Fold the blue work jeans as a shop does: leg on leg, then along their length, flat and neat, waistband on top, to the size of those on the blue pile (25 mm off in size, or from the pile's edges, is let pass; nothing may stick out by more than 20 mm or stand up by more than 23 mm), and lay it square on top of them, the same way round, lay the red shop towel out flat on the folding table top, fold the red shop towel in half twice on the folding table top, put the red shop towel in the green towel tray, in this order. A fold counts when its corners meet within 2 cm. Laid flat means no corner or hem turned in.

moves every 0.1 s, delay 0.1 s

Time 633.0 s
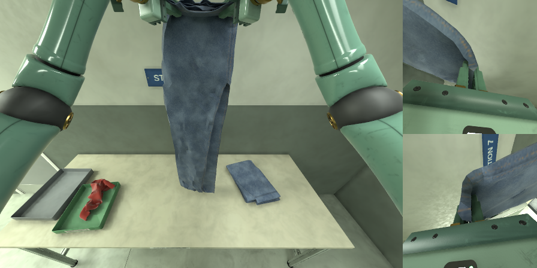C536 R516487386451524584501596473009e577529308 L485484386547522585500403525008e425529306 E500537

hold
hold
hold
hold
hold
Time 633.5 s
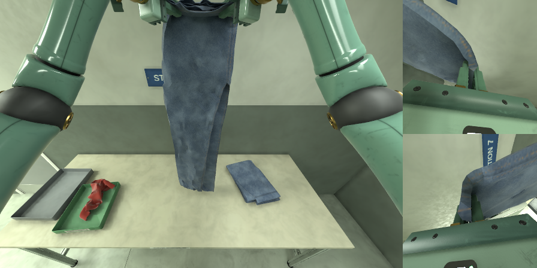C536 R516487386451524584501596473009e577529308 L485484386547522585500403525008e425529306 E500537

hold
hold
hold
hold
hold
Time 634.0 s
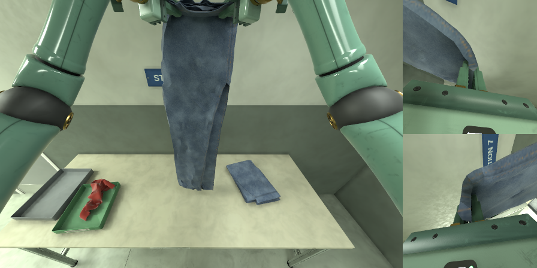C536 R516487386451524584501596473009e577529308 L485484386547522585500403525008e425529306 E500537

hold
hold
hold
hold
hold
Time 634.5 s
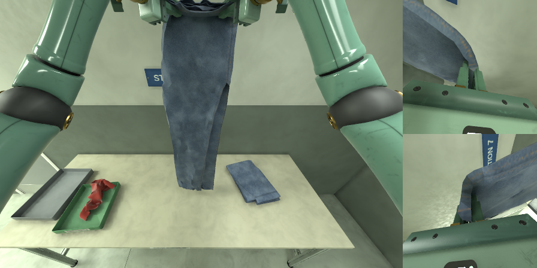C536 R516487386451524584501596473009e577529308 L485484386547522585500403525008e425529306 E500537

hold
hold
hold
hold
hold
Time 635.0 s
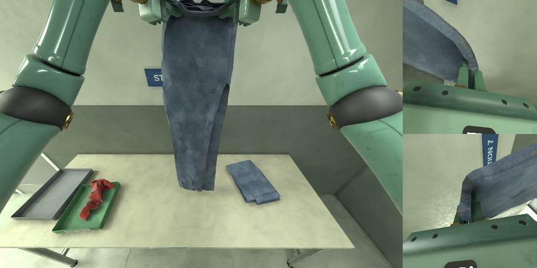C536 R516487386451524584501596473009e577529308 L485484386547522585500403525008e425529306 E500537

hold
hold
hold
hold
hold
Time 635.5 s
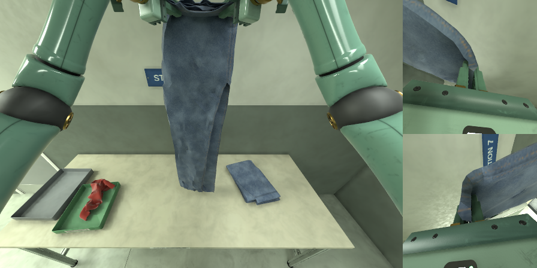C536 R516487386451524584501596473009e577529308 L485484386547522585500403525008e425529306 E500537

hold
hold
R501504495 L498505494
R501511491 L497512490
R501514489 L497515489
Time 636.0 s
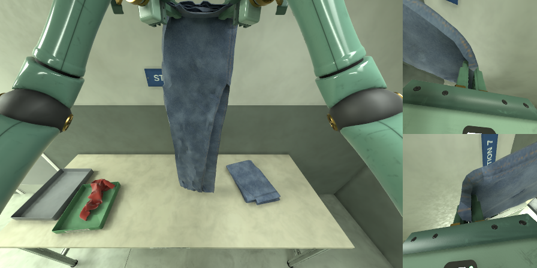C536 R516489385452524584501596474009e579531308 L485487385547522585500403525008e423531306 E500537

R501514488 L497515489
R501514488 L498515489
R502515489500501501500 L498515489
R502515489 L498515489
R502515489 L499515489499500501500
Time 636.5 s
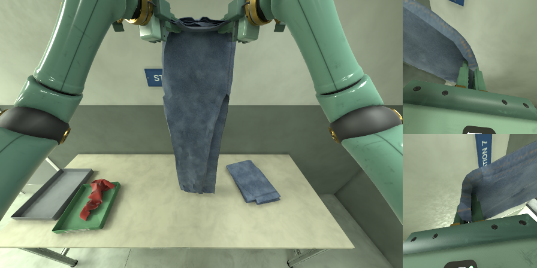C536 R516498380452523584500596473009e584539308 L484495380547522585500403525008e418539305 E500537

R502514488499500499500 L499513489
R502513486 L499512489499499500500
R501513486 L498513487499499500500
R500513486499500500500 L498513486
R500513486 L498514486499500500500
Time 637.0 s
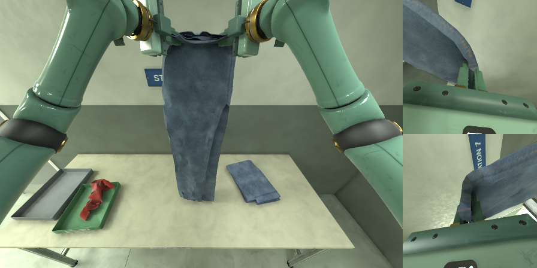C536 R516506374452525584500596472009e588544307 L484503375547524585500404527008e414544304 E500537

R501511487499501500500 L498512487
R501511487 L498513487499500500500
R501511486499500500500 L499512486
R501512485499500500500 L499513485499499501500
R501512485499500499500 L499513484499499501500
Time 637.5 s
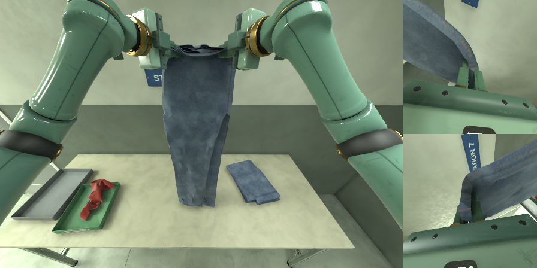C536 R516513368452527583500595470009e591549305 L484510368547526584500404529008e411548302 E500537

R501512485499500499500 L499513485499500500500
R501512485499500500500 L498512485499500500500
R501512486499500500500 L498511485
R501511485499500500500 L499511485499499500500
R502511484499501500500 L499512485498499500500
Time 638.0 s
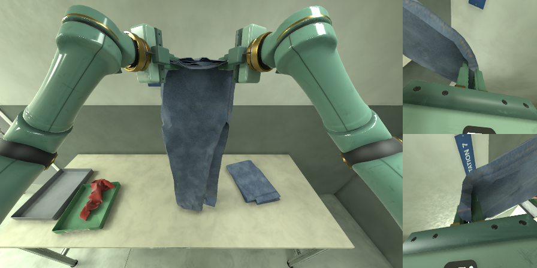C536 R516519361451528583500595468009e595552303 L485517361547527584500405531008e407552300 E500537

R502511484499501500500e504508497 L499512485
R501511484499500499500 L499513485499500501500
R501510484499500499500 L499512486
R501506489 L498507490499500500500
L499502495
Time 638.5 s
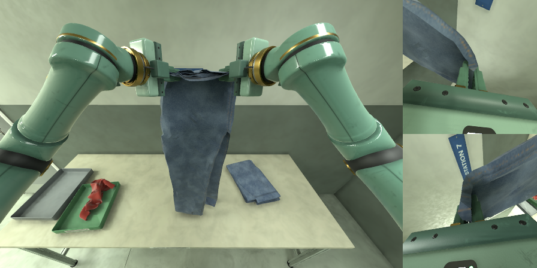C536 R516525354452530582501594466009e597555302 L485523355547529583500406533008e404555298 E500537

L499500498
hold
hold
hold
hold
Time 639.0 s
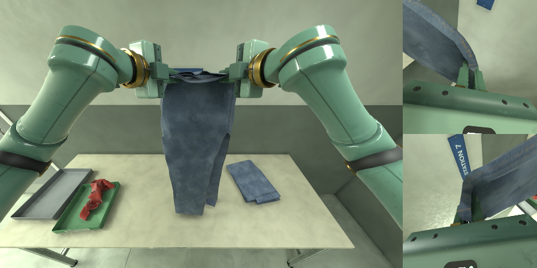C536 R516525354452531582501594466009e597555301 L485523355548530583500406533008e404555298 E500537

hold
Le503502501
R501498498 L499498499
Re499501502 Le502502502
R501497498e498502503 Le502502503
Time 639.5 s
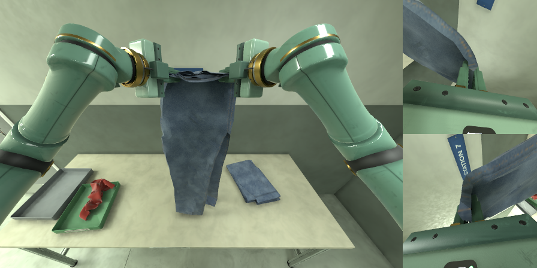C536 R516524354452531582501594466009e597554302 L485522355548530583500406533008e405554298 E500537

Re498502503 Le502503503
Re498501503 Le502502502
Re498502503 Le502502502
Re497503503 Le503503503
Re497503503 Le503503503
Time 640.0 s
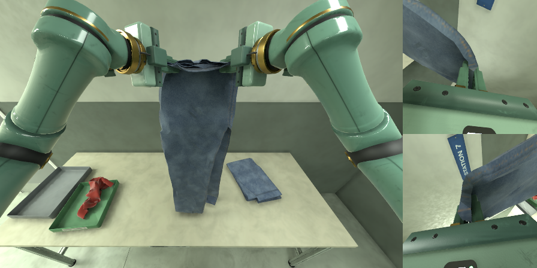C536 R516516354452531582501594466009e595549303 L485515355548530583500406534008e406549300 E500537

Re496503503 Le504503503
Re496503503 Le504503503
Re496503502 Le504504503
Re496503502 Le504504503
Re497504501 Le504503502
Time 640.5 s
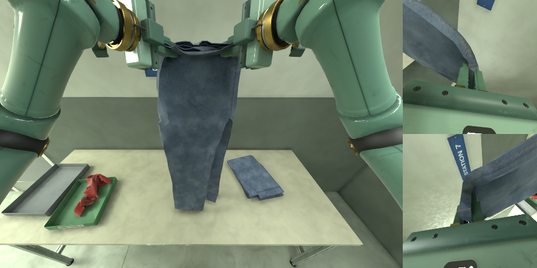C536 R516507354452531582501594466009e593541304 L485505354548530583500406534008e408541301 E500537

R501497498e496504501 Le504503502
Re495503501 Le504503501
Re495504501 Le505504501
Re495505501 Le506505501
Re495504500 Le506504501
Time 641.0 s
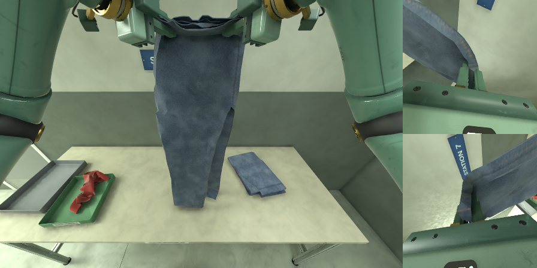C536 R516495354452531582501594465009e591532305 L485494354548530583500406534008e411533302 E500537

Re495504500 Le506504500
Re494505500 Le506505500
Re494505500 Le506505500
Re495504499 Le506504500
Re495504499 Le506504499
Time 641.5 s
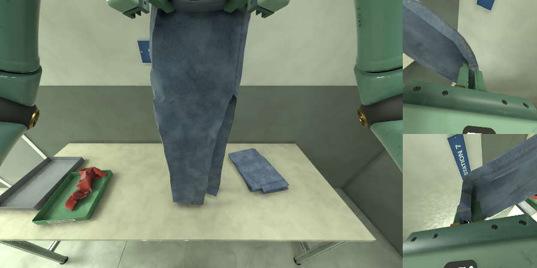C536 R516484353452531582501594466009e588524304 L485482354548530583500406534008e414524302 E500537

R501498498e494505499 Le506504499
Re494505499 Le506504499
R501498498e494504498 Le506504499
Re495504498 Le506504499
Re496503498 L499499498e505503499
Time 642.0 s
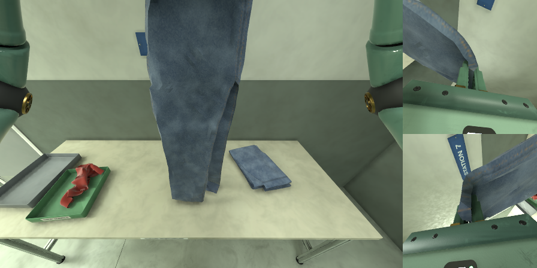C536 R516474352452531582501594465009e584517303 L485472353548530583500406534008e418517301 E500537

Re497502499 Le503502499
Re498502499 Le502502499
hold
R501499498 L499500499
hold
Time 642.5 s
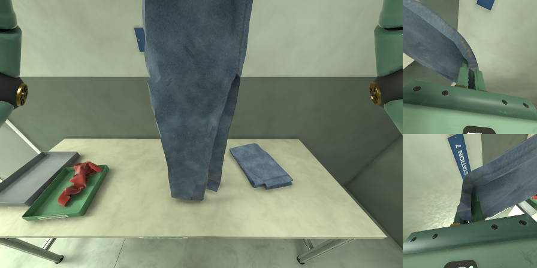C536 R516471352452530582501594466009e583514302 L485469353548530583500406534008e419514300 E500537

hold
hold
hold
hold
hold
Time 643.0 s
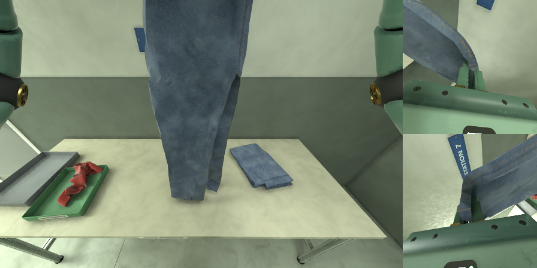C536 R516471352452531582501594466009e583514302 L485469353548530583500406533008e419515300 E500537

hold
hold
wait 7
R501496498 L499496498
R501490498e504489496 L499491498e496488495
R501484498e507480494 L499484498e493479494
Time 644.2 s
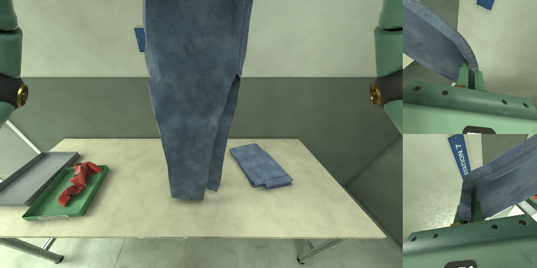C536 R516470352452531582501594466009e583512302 L485468353548530583500406534008e418513299 E500537

R501477496e507474494 L498478497e493474494
R501473496e504471494 L498473497e496471494
R501474498e503473495 L499474498e498473495
R502475499e502475496 L499476499e498475496
R502478499e503478497 L499479500e497477497
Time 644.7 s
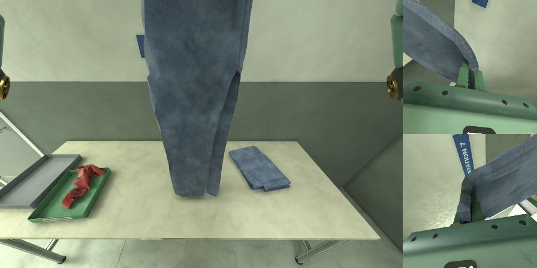C536 R516468353452531582501594466009e585508300 L485467353547530583500406534008e417509298 E500537

R501479499e503478498 L499480499e497478497
R501478498e503478498 L498479499e497478498
R501476498e502476497 L498476498e498476497
R501478498e502478497 L498478498e498478498
R501480498e502479498 L499480499e498479498
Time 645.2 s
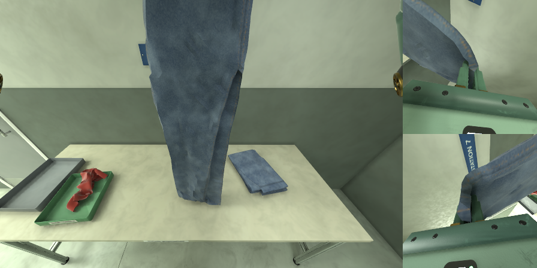C536 R516468353452531582501594466009e586508299 L485466354548530583500406534008e416508297 E500537

R501480498e503479498 L499480499e497479498
R501479498e503478498 L498480499e497479498
R501478498e502478498 L498479498e498478498
R501479498e502478498 L499479498e498478498
R501481498e504480498 L499481499e497479498
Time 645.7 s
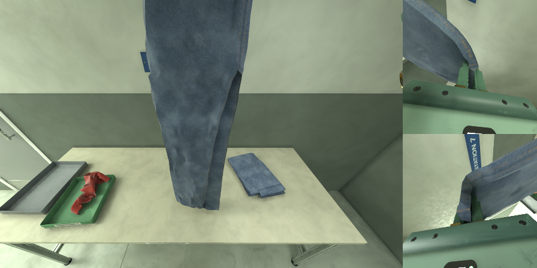C536 R516468354452531582501594466009e587507299 L485467354548530583500406534008e415507296 E500537

R502486498e506483499 L499487499e495483499
R502493498 L499493499
R501497499
L498499499
hold
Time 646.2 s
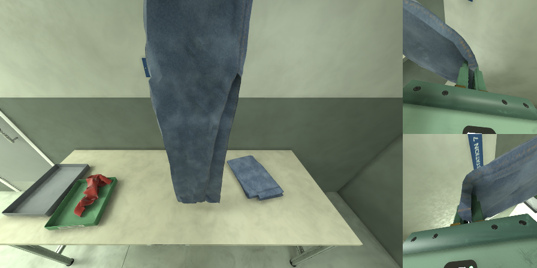C536 R516470354452531582501594466009e588509299 L485469355548530583500406534008e414509296 E500537

hold
hold
hold
hold
hold
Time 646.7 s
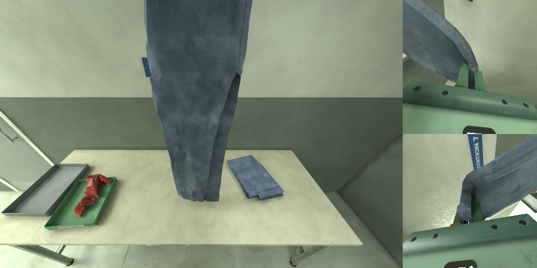C536 R516470354452531582501594466009e588509299 L485468354548530583500406534008e414509296 E500537

hold
hold
R501498497
hold
hold
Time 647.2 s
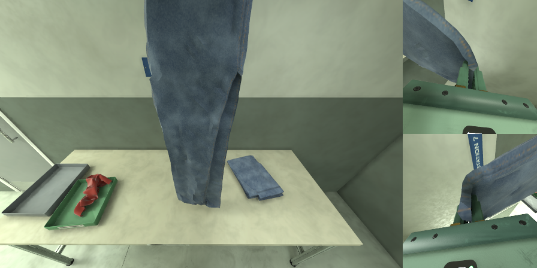C536 R516470354452531582501594466009e588509299 L485468354548530583500406534008e414509296 E500537

hold
hold
hold
hold
hold
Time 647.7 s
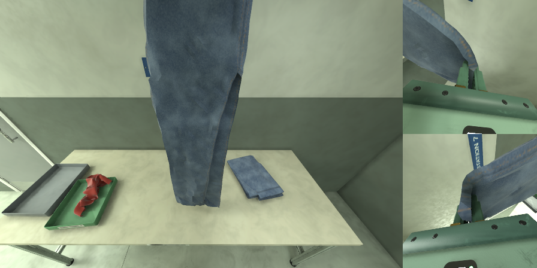C536 R516470354452531582501594466009e588509299 L485468354548530583500406534008e414509296 E500537

hold
hold
hold
hold
hold
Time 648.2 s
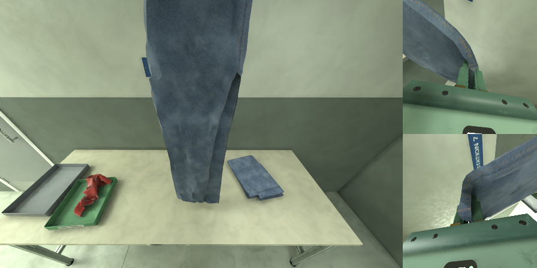C536 R516470354452531582501594466009e588509299 L485468354548530583500406534008e414509296 E500537

hold
hold
hold
hold
hold
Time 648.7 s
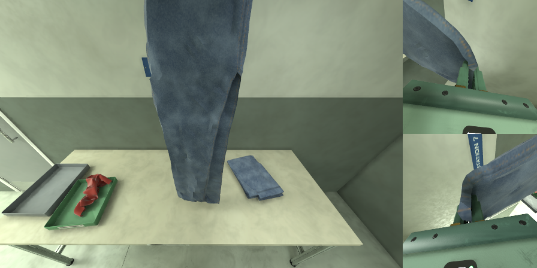C536 R516470354452531582501594466009e588508299 L485468354548530583500406534008e414509296 E500537

hold
hold
hold
hold
hold
